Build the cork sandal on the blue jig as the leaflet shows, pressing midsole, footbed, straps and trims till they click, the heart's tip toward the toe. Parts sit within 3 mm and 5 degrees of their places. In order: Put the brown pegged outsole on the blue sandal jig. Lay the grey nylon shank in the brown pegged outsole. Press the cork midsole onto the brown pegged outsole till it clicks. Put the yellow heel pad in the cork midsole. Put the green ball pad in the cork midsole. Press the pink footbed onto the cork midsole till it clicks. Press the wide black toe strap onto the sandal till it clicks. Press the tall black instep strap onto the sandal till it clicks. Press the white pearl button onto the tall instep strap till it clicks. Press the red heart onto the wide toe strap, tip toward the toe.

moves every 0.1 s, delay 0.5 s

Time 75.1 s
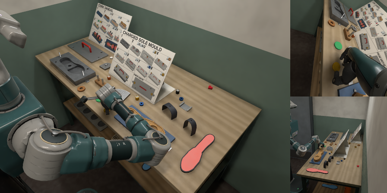C543 R446691432500600500474500597028t516517607i516576608m506543575r490540567l479539560e507651346

R499506500
R499506500
R499500500
hold
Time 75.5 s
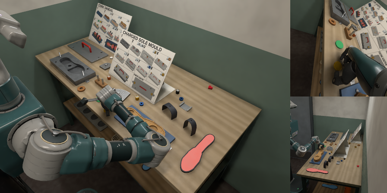C543 R446693432500600500474500597028t516517607i516576608m506543575r490540567l479539560e506652345

hold
R498500499i500501500
hold
hold
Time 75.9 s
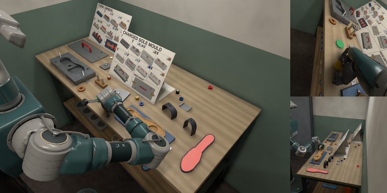C543 R446695432500600501474499597027t516517607i516576607m506543575r490540567l479539560e506653345

Rt500503499i500498500
Rt501506499i500495500
R499499500
Rt501503500i501495500
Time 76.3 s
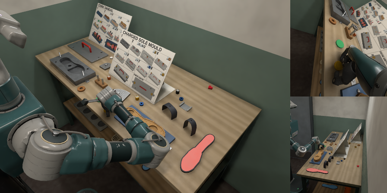C543 R446695432500600500474500597028t516517607i516576607m506543575r490540567l479539560e506653345

Ri500495500
Ri500495500
Rt499496500i500495500
Rt500500499i500499500m500500499r500500499
Rt500504499i500498499m500500498r500500498l500500498
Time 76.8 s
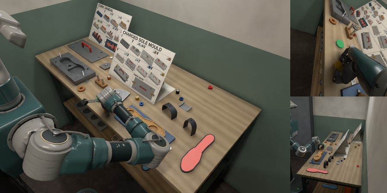C543 R446695432500600500474500597021t516522606i517573607m506543575r490540567l479539560e506653345

Rt501507499i501496498m500500497r500500497l500500497
Rt500505499m500500497r500500497
R498499500t500506499i501493498m500500497r500500497l501500497
R498490500m500500497r500500497
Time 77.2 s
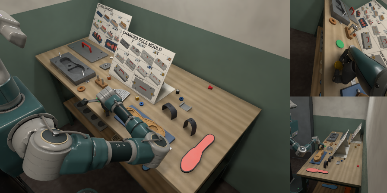C543 R446694432500600500474500597019t517522606i517568608m506543575r490540567l479539560e506653345

R499477500m500500497r500500497l501501498
R500461501500499500500m500500497r500500497l500500498
R502451500500498500500
R508451497500493500500t500506497m500500497r500501497l500500498
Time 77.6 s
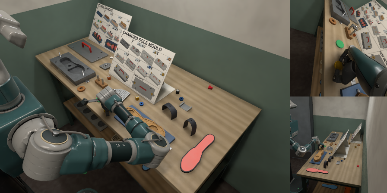C543 R446694432500600500474500597017t517523606i517568607m506543572r490540564l479539558e506653345

R515458493500487500500
R522474491500483500500m500500497l500501498
R524488490500481500500
R524498490500480500500m500501498r499501499l500501499
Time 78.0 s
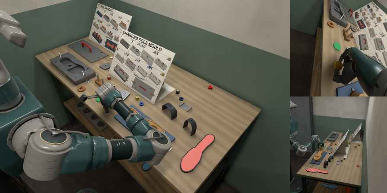C543 R446688432500600500474500597017t517524607i517567608m506544568r490540561l479540555e508649347

R524499490500480500500
R524500490500480500500
R525500490500480500500r500502499l500501499
R525500490500480500500
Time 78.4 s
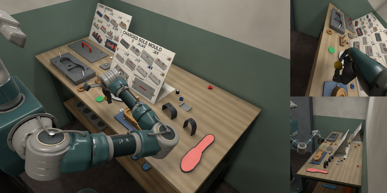C543 R452670430500600501459500591017t517524607i517568608m506544565r490541557l479540552e513639345

R524501490500480500500
R524505490500480500500
R523510490500481500500
R518521492500485500500
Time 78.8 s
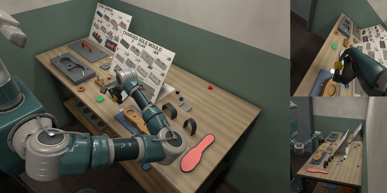C543 R461669426500600501438499578017t517524607i517568608m506544563r490541557l478541551e517637337

R511530495500490500500e497509497
R504527497
R500516499
R499506500500500499500
